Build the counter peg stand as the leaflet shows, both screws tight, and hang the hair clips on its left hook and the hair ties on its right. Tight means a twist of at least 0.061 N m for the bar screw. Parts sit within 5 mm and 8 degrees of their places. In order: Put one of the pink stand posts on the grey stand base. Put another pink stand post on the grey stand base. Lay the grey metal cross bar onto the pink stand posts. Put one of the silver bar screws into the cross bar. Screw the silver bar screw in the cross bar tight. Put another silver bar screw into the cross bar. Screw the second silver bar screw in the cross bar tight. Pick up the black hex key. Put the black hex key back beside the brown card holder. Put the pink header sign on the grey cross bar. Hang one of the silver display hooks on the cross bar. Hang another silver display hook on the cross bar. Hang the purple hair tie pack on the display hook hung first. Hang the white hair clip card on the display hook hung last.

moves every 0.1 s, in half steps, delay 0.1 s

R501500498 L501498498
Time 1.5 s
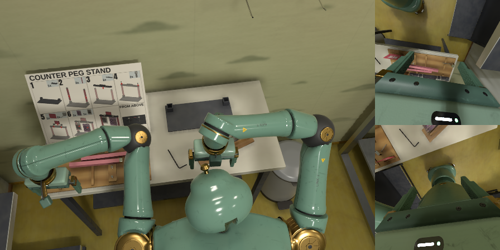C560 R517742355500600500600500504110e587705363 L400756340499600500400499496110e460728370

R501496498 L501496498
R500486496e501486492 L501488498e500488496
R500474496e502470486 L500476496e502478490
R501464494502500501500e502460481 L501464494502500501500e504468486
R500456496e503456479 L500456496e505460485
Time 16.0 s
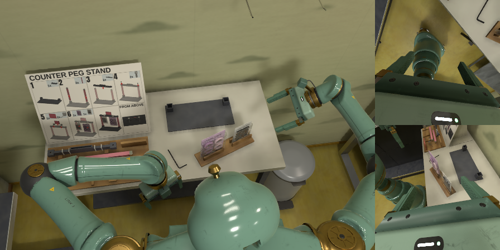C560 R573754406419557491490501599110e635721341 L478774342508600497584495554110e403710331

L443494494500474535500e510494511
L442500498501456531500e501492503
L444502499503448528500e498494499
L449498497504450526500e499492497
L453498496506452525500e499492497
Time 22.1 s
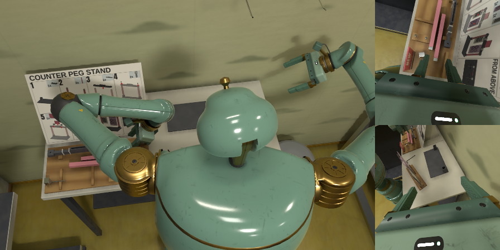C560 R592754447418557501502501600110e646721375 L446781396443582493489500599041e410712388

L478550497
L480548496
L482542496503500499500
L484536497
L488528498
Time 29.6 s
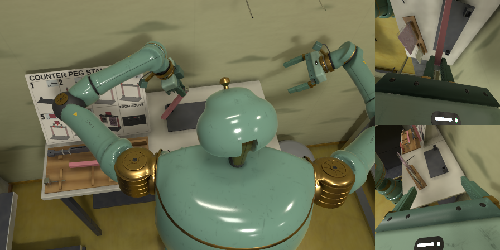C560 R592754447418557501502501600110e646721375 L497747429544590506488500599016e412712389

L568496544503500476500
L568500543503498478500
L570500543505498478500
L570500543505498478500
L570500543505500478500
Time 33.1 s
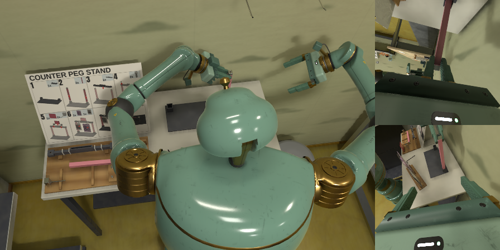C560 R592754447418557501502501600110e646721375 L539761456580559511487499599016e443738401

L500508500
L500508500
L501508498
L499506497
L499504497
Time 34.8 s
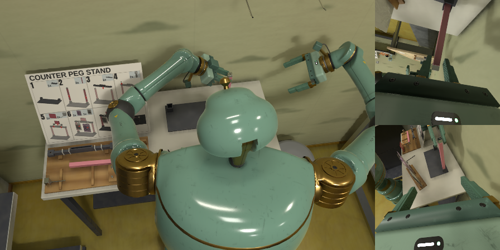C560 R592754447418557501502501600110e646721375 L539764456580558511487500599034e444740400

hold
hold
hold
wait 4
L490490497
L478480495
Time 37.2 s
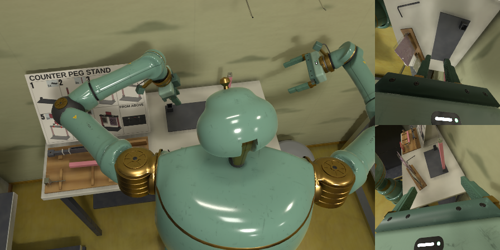C560 R592754447418557501502501600110e646721375 L488757425531595506488498599034e410715387

L423520446494502532500
L422526448494500532500
L424530449494500532500
L423532451496500532500
L423534451496500532503
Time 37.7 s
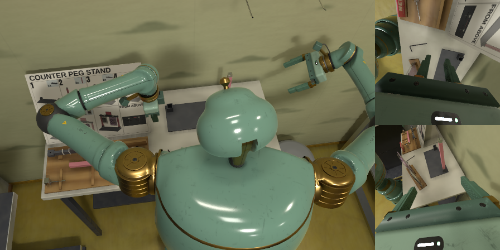C560 R592754447418557501502501600110e646721375 L468763411504600502489499599034e402711379

L423536453494500532500
L424536455494500532493
L423536457494500532500
L423534459496500532493
L421534458497500530500
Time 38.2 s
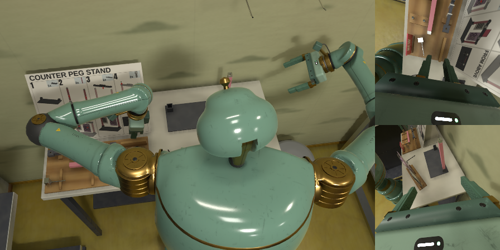C560 R592754447418557501502501600110e646721375 L447773400475597498489499599028e397712370

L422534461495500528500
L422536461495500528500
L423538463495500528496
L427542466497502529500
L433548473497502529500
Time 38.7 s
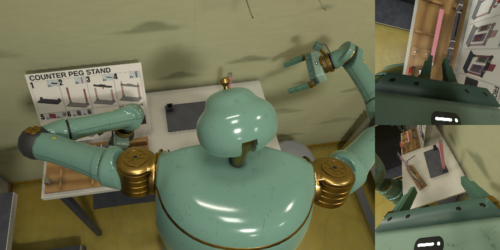C560 R592754447418557501502501600110e646721375 L427782390452587495489500599025e393713360

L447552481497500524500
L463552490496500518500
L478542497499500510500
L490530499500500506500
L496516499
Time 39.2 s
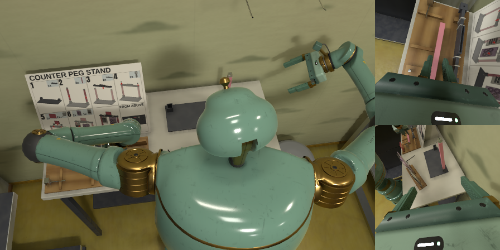C560 R592754447418557501502501600110e646721375 L416795387438578493489500599025e394718360

hold
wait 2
L502500501
L508500502
L510500503
L511498504501500498500
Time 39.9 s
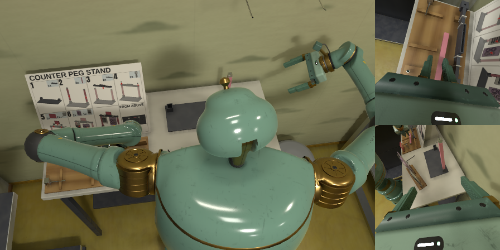C560 R592754447418557501502501600110e646721375 L416797387437577493489500599025e395720362

L511498504
L511500504
L510500503
L510500503501502498500
L511500504
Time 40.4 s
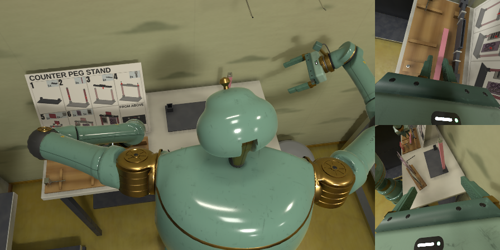C560 R592754447418557501502501600110e646721375 L419797388438578494490500599025e396721364

L511500504
L511500504499500497500
L511500504
L510500503
L510500501
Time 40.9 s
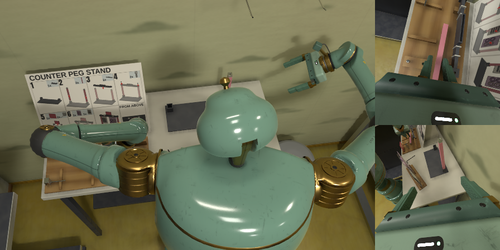C560 R592754447418557501502501600110e646721375 L422797389439579494490500600025e397722366

L511500504501500498500
L511500504
L511500504
L511502504501502498500
L511502504
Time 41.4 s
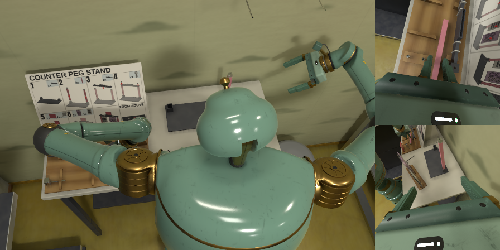C560 R592754447418557501502501600110e646721375 L425797390440580494490500600025e398723368

L512500502
L510500501501500498500
L510500503
L511502504501500498500
L511502504
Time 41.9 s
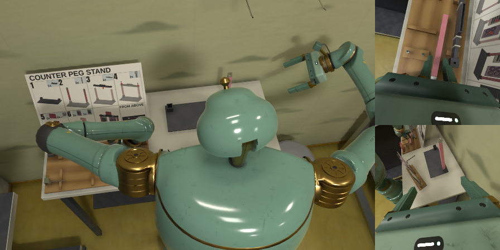C560 R592754447418557501502501600110e646721375 L428797391441581495491500600025e399723370

L510504501499500497500
L510506501499502497500
L510506501501502498500
L510504501501500498500
L508506500501500498500
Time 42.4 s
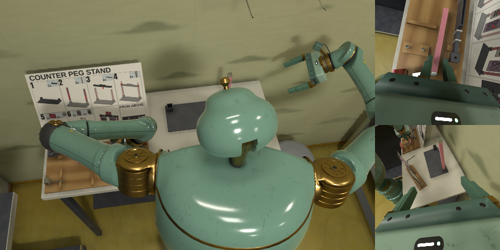C560 R592754447418557501502501600110e646721375 L431799392442582495492500600025e401725372

L504510499
L503510499
L503506499
L503504499
L501506498
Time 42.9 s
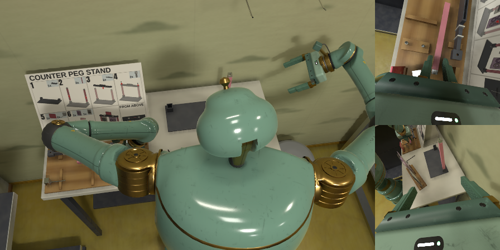C560 R592754447418557501502501600110e646721375 L433801392443582495492500600025e402726373

L498508499
L500510500
L500510500
L501508498
L501508498
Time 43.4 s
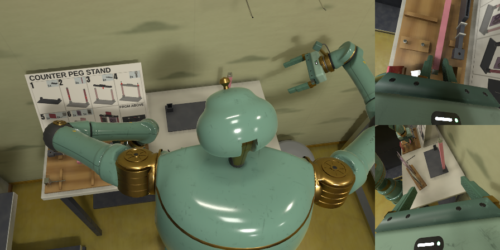C560 R592754447418557501502501600110e646721375 L433803392443582495492500600025e402727373

L500506500e503498505
L500504500
L500502500
hold
hold
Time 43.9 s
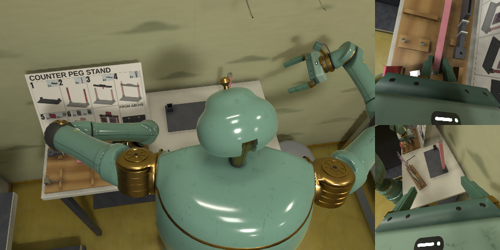C560 R592754447418557501502501600110e646721375 L433805392443582495492500600025e403728374

L501498498500500500475
hold
hold
hold
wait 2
L500490500
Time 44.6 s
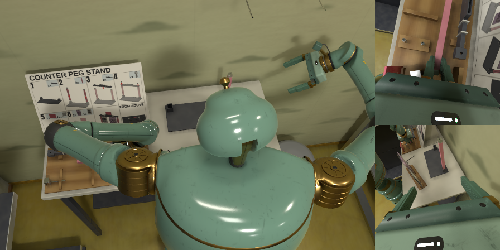C560 R592754447418557501502501600110e646721375 L433805392443582495492500600015e403728374

L500478500
L501462498
L501448498
L503440499503498499500
L506438502505494497500
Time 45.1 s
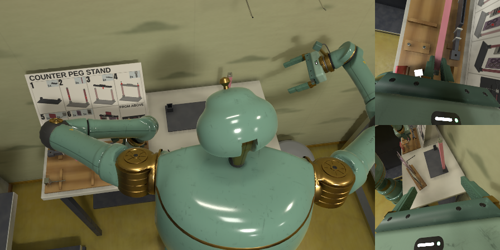C560 R592754447418557501502501600110e646721375 L433796392444582496492500600015e401724373

L513446506510490495500
L522456511514486490500
L528460517517484486500
L536462524517484486500
L543466530517484486500
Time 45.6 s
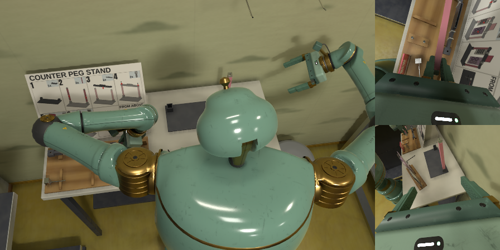C560 R592754447418557501502501600110e646721375 L438783395452588500480489597015e399717372

L548468534517484486500
L547470536517484486500
L549472537517484486500
L551472539517484486500
L548472540519484487500
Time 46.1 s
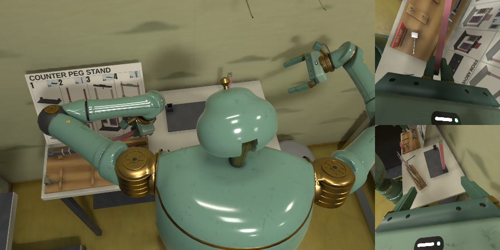C560 R592754447418557501502501600110e646721375 L452775404463593508463478590015e403714378

L545474537519484487500
L540476534517484486500
L534476532517484486500
L528476530519484487500
L525476529519484487500
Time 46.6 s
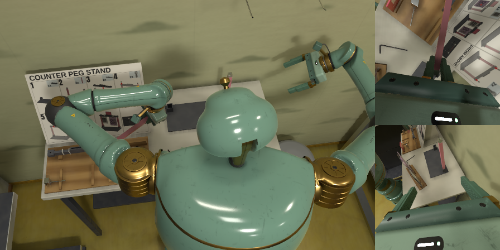C560 R592754447418557501502501600110e646721375 L463768414474595518446470579015e407712385

L525478527517486486500
L525478527517486486500
L523478528519484487500
L521478527517484486500
L521478527517484486500
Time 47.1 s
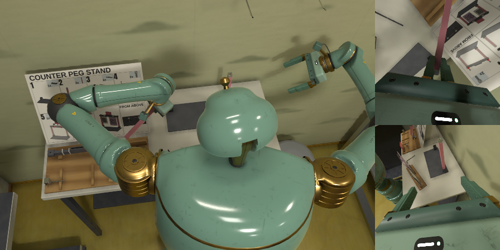C560 R592754447418557501502501600110e646721375 L469763422482594531431466564015e409710387

L521478527519484487500
L521478527519484487500
L519480525517484485500
L517482524517484485500
L516484524517484486500
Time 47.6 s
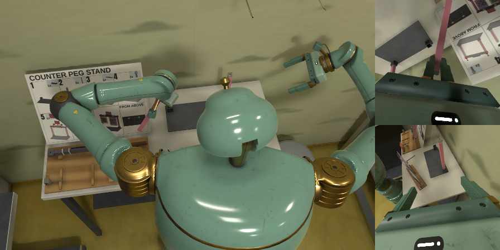C560 R592754447418557501502501600110e646721375 L475757429489589543418467547015e410710388

L514484523517484486500
L511486524519484487500
L512488523519484487500
L510490520517484486500
L507490519517484486500
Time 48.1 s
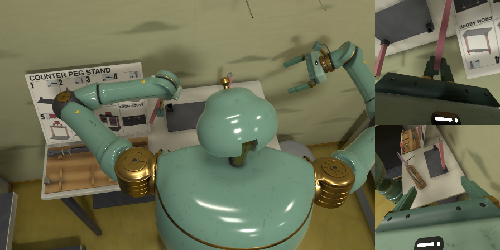C560 R592754447418557501502501600110e646721375 L479754436492582556408472528015e412711390

L505492518517484486500
L505492516517484486500
L503492516519484487500
L503494516519484487500
L504494514517484486500
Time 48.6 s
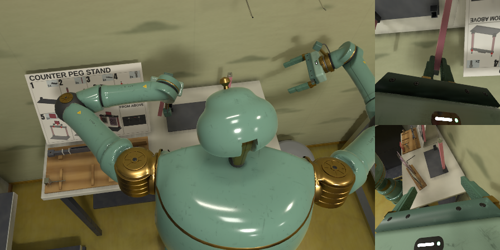C560 R592754447418557501502501600110e646721375 L480753441493573568402482510015e412714390

L502494513517484486500
L502494513517484486500
L502496515517484486500
L502502515516486488500
L502510513513490492500
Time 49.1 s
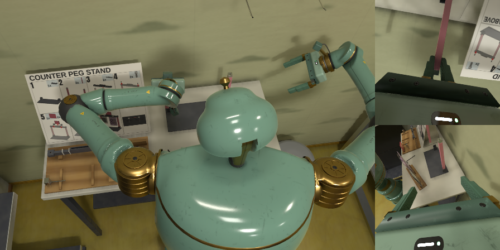C560 R592754447418557501502501600110e646721375 L481752446491563577400495493015e414718391

L501516511508494494500
L500520506504496495500
L499512502503498499500
hold
L501498498
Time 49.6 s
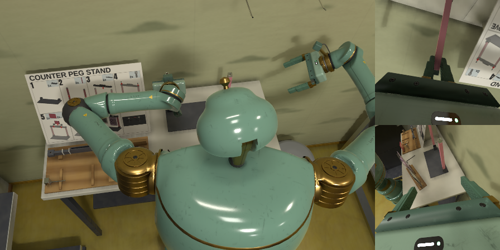C560 R592754447418557501502501600110e646721375 L481756448490558580401499488015e415722391

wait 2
L500502500502500501500
L500504500504498499500
L500506500
L500508500
L501508498
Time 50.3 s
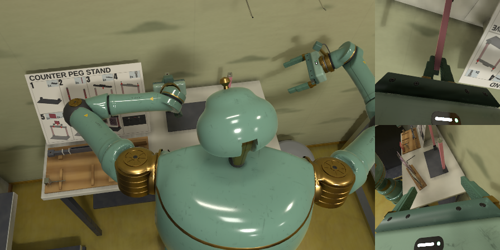C560 R592754447418557501502501600110e646721375 L481757448489557581401500487015e416723391

L499506497
L499506497
L500506500
L500506500
L501506498
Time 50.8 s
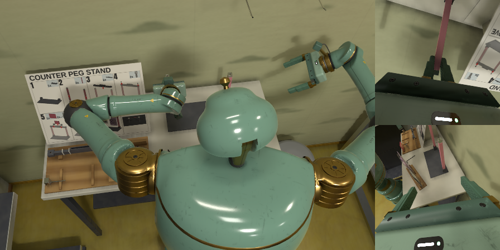C560 R592754447418557501502501600110e646721375 L481759448489557581401500487015e416724390

L501506498
L501506498
L500508500
L501510498
L501510498
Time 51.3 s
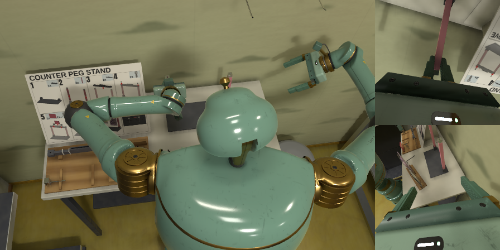C560 R592754447418557501502501600110e646721375 L481761448489557581401499487015e416725390

L501510498
L500508500
L501508498
L501508498
L501508498
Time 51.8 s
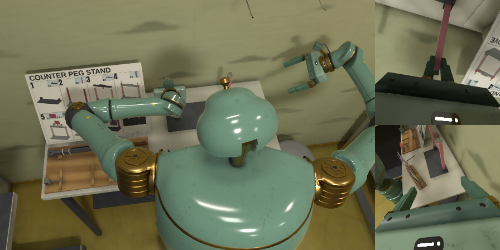C560 R592754447418557501502501600110e646721375 L481764448489557581401499487015e416727390

L501508498
L501506498
L501504498
L501504498
L501504498
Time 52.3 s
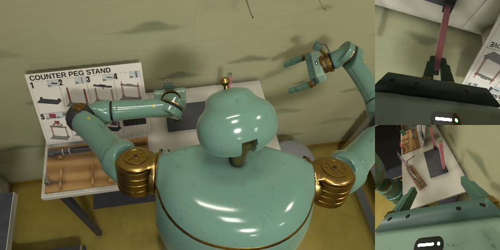C560 R592754447418557501502501600110e646721375 L481766448489557581401499487015e416728389

L500506500
L500500500
hold
hold
hold
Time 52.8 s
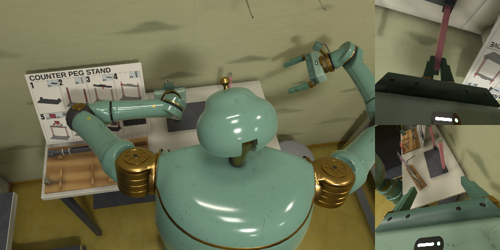C560 R592754447418557501502501600110e646721375 L481766448489557581401499487015e416728389

hold
hold
L500500500500500500519
hold
hold
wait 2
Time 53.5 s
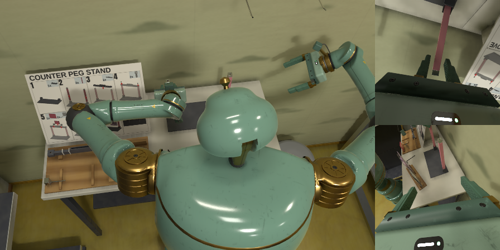C560 R592754447418557501502501600110e646721375 L481767448489557581401499487034e416728389

hold
L501490490
L503482478
L505472464
L504466453499502502500
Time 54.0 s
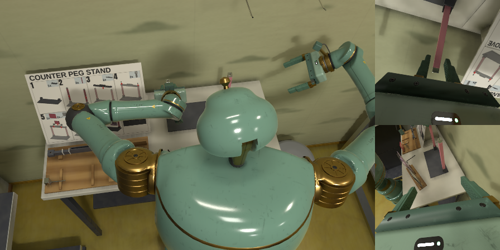C560 R592754447418557501502501600110e646721375 L482765446489557581401499487034e416728389

L502478448494510505500
L495496450489518507500
L483504455486520510500
L477506466487518508500
L485504481492512506500
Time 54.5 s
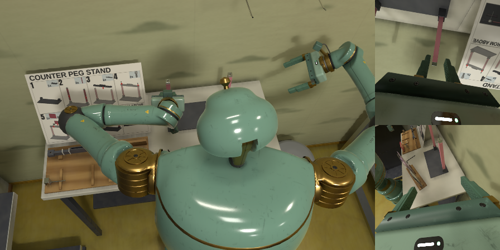C560 R592754447418557501502501600110e646721375 L481761433495562579400494498034e411726385

Le491488495
hold
hold
L501500498497504501500
L501502498497508503500
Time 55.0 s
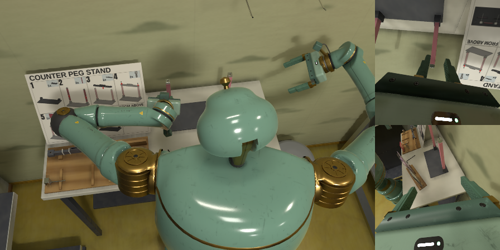C560 R592754447418557501502501600110e646721375 L479761431497564576400491504034e408723382

L499504497494512506500
L497506497489518507500
L494508494487522508500
L490510491484526510500
L487510489484526512500
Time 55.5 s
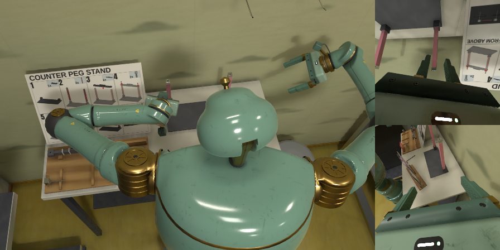C560 R592754447418557501502501600110e646721375 L478763430504570571403486518034e404720379

L485510489486526512500
L483510488486526512500
L479510487484526512500
L477512486484526512500
L475514486484526512500
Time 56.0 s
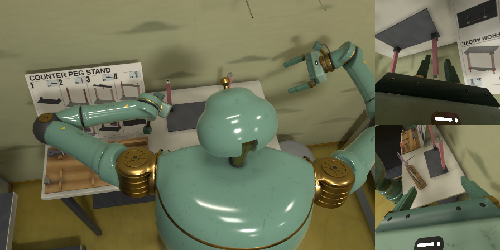C560 R592754447418557501502501600110e646721375 L473766427511580558412480544034e399715372

L469514486484526512500
L463514484484526512500
L457514482486526512500
L452514479486528512500
L446516477484528512500
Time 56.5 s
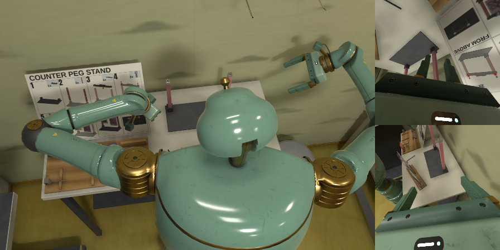C560 R592754447418557501502501600110e646721375 L464770423514589543428479567034e394712364

L443516476484526512500
L438516476486526512500
L436514476485526514503
L433514475483524514500
L429516473486524512493
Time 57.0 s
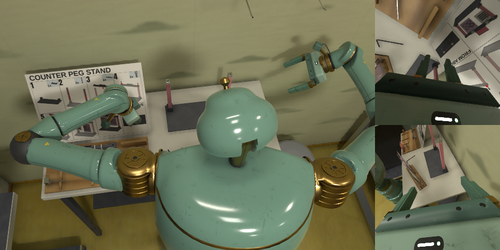C560 R592754447418557501502501600110e646721375 L448774417512596526450483585037e391709354

L424516470488522511500
L420514467489518509491
L418514466489516507500
L418516466489516507500
L418516466489518509500
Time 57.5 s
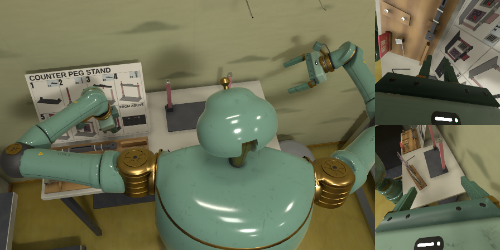C560 R592754447418557501502501600110e646721375 L427778409508599513468490594028e389705342

L418518468491518510496
L419524470491516508500e500500475
L422530473491514508500
L433534481494510506500
L446536485494508505500
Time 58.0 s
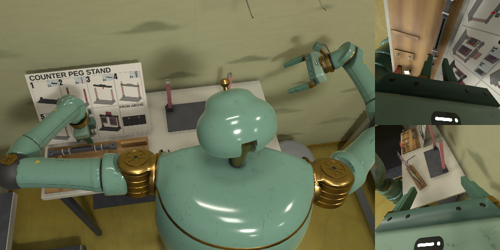C560 R592754447418557501502501600110e646722375 L405784401502600503484497599024e388704335

L462532488
L475524494499502502500
L487512496499502502500
hold
hold
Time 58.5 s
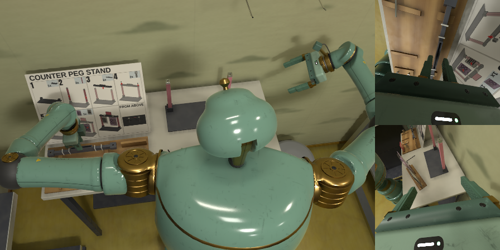C560 R592754447418557501502501600110e646722375 L396792399500600500488500599024e388704335

hold
L500500500
L500504500
L500508500
L500510500
L501510498
